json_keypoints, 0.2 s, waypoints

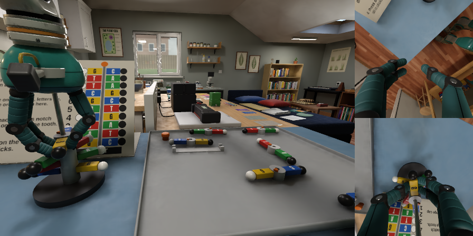R 489 44 110, 14 5 -99, -5 100 4, 11, tips 0 -14 145, 12 13 147, -12 14 146. L 464 333 291, 0 0 -100, -91 -42 0, 30, tips 0 24 145, 12 -23 147, -12 -23 147. Base. Head -24 15. Camera 191 -38 217, 88 -39 -26, -40 -91 0
{"right": {"points": [472.1, 37.3, 229.2, 489.3, 28.2, 109.8, 487.7, 58.9, 111.1], "thumb": [0.0, -14.4, 144.7], "index": [11.5, 13.1, 146.6], "middle": [-11.5, 13.9, 146.3]}, "left": {"points": [464.4, 332.2, 411.5, 441.4, 322.4, 291.5, 486.4, 343.2, 291.4], "thumb": [0.0, 23.9, 145.3], "index": [11.5, -22.7, 146.7], "middle": [-11.5, -22.7, 146.8]}, "base": [0.0, 0.0, 0.000], "head": [-0.416, 0.262]}

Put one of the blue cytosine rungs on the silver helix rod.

{"right": {"points": [472.2, 37.5, 226.0, 489.2, 33.7, 106.8, 488.2, 53.7, 107.7], "thumb": [0.0, 9.8, 132.1], "index": [11.5, -6.8, 137.7], "middle": [-11.5, -4.8, 138.5]}, "left": {"points": [464.4, 332.1, 411.2, 441.3, 322.3, 291.3, 486.6, 343.2, 291.2], "thumb": [0.0, 24.0, 145.3], "index": [11.5, -23.3, 146.7], "middle": [-11.5, -22.8, 146.8]}, "base": [-0.1, -0.1, 0.000]}
